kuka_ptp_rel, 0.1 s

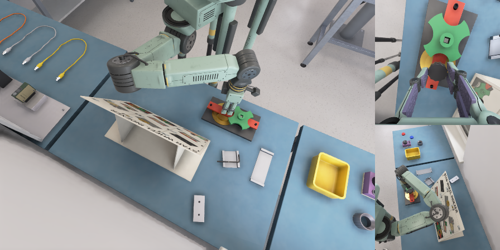R joints -17 109 -73 127 -64 92 19, 251 350 91, 0 -1 -100, 78 63 0, 42. Torso joints 616. Base. Camera 640 535 776, -27 -30 -92, -77 64 2

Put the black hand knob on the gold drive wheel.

PTP_REL {A1 -0.07, A2 -0.12, A3 -0.34, A4 0.02, A5 -0.28, A6 -0.17, A7 -0.02}
GRIP(32.4)
